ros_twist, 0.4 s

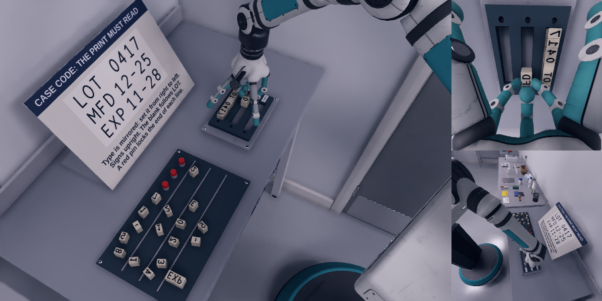R 688 -67 51, -4 8 -100, 85 -53 -7, 87, tips 0 -119 127, 112 -36 129, 9 13 147, 13 -17 94, -16 -5 148. Base. Camera 194 454 849, 41 -37 -83, -66 -75 0

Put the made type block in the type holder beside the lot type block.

twist: {linear: {x: 0.002, y: -0.006, z: -0.017}, angular: {x: 0.00, y: 0.00, z: -0.02}}
gripper: {position: 0.073}
thumb: {thumb_x: 0.000, thumb_y: 0.000, thumb_z: 0.000}
index: {index_x: 0.000, index_y: 0.000, index_z: 0.000}
middle: {middle_x: 0.000, middle_y: 0.000, middle_z: 0.000}
ring: {ring_x: 0.000, ring_y: 0.000, ring_z: 0.000}
little: {little_x: 0.000, little_y: 0.000, little_z: 0.000}
cmd_vel: {linear: {x: 0.000, y: 0.000}, angular: {z: 0.000}}
